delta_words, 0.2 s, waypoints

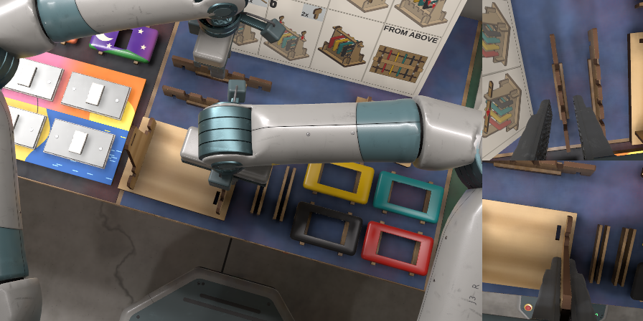R -4 925 172, 0 100 0, 96 0 -29, 6. L -18 918 372, 0 100 -1, -26 -1 -97, 30. Base. Camera 1001, 2 98 21, 100 -2 0

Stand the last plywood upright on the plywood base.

R left 12 down 3 away 3 tipaway 0 close 6 L right 1 down 1 away 2 cw 1 B500500500
